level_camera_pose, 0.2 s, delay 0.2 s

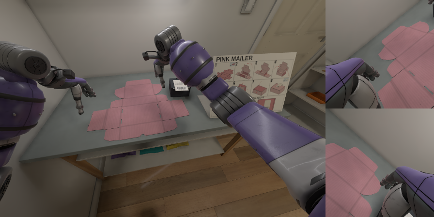R -13 301 500, 7 100 -3, -28 5 96, 96, tips 15 -12 123, 21 106 124, 4 106 125, -13 107 122. L -316 307 336, 1 99 -11, 11 -11 -99, 96, tips 15 12 123, 21 -106 124, 4 -106 125, -13 -107 122. Base. Head -11 46. Camera 1230, 0 72 70, 100 0 0
R497575375507600497472505596096t500500500i500500500m500500500r500500500 L421577334501599489511489401096t500500500i500500500m500500500r500500500 B500500500 E500500

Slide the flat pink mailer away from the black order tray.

R497577373502599490480510598096
